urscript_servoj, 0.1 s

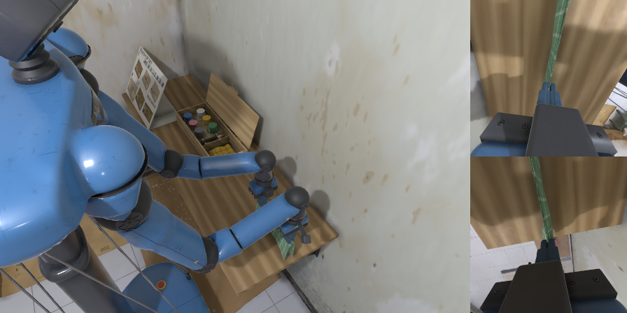R joints 1 16 90 -1 -106 -91, 525 -240 913, 1 0 -100, 100 -2 1, 3. L joints -30 29 70 1 -99 -61, 529 -62 912, 0 0 -100, -100 2 0, 3. Torso joints 756. Base. Camera 78 -659 1900, 35 62 -71, 87 -50 -1
servoj([0.0260, 0.2761, 1.5778, -0.0100, -1.8531, -1.5832]) # right
rq_move(247) # right
servoj([-0.5260, 0.5011, 1.2235, 0.0146, -1.7198, -1.0660]) # left
rq_move(246) # left
set_torso([0.756])
set_base([0.000, 0.000, 0.0000])

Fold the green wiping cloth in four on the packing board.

servoj([0.0246, 0.2542, 1.6291, -0.0178, -1.8509, -1.5845]) # right
rq_move(240) # right
servoj([-0.5357, 0.4704, 1.2898, -0.0037, -1.7249, -1.0593]) # left
rq_move(241) # left
